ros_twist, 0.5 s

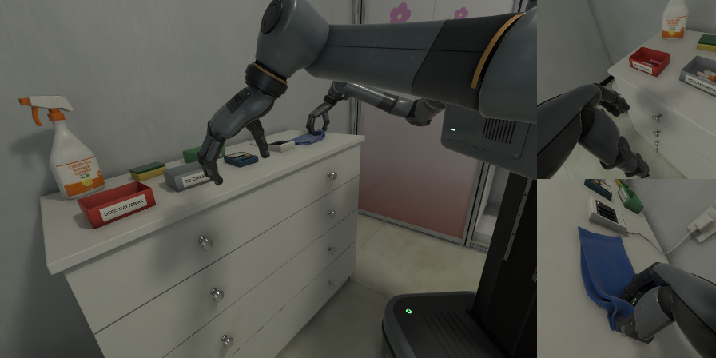R 379 -602 171, 0 0 -100, 99 16 0, 21, tips 17 31 122, 25 68 123, 6 69 123, -15 68 121. L 644 118 271, 0 -38 -93, -93 -35 14, 84, tips 17 2 124, 28 -97 125, 6 -100 124, -17 -97 121. Camera 569 549 390, 6 -93 -35, -100 -2 -9

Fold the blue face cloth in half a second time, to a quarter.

right_twist: {linear: {x: 0.009, y: 0.003, z: 0.004}, angular: {x: 0.00, y: 0.00, z: 0.00}}
right_gripper: {position: 0.010}
right_thumb: {thumb_x: -0.001, thumb_y: 0.006, thumb_z: 0.000}
right_index: {index_x: -0.001, index_y: -0.006, index_z: 0.001}
right_middle: {middle_x: 0.000, middle_y: -0.008, middle_z: 0.001}
right_ring: {ring_x: 0.001, ring_y: -0.008, ring_z: 0.000}
left_twist: {linear: {x: 0.115, y: 0.026, z: -0.083}, angular: {x: -0.50, y: 0.09, z: 0.52}}
left_gripper: {position: 0.070}
left_thumb: {thumb_x: -0.002, thumb_y: -0.013, thumb_z: 0.000}
left_index: {index_x: -0.003, index_y: 0.018, index_z: -0.001}
left_middle: {middle_x: 0.000, middle_y: 0.014, middle_z: 0.000}
left_ring: {ring_x: -0.001, ring_y: 0.015, ring_z: 0.000}
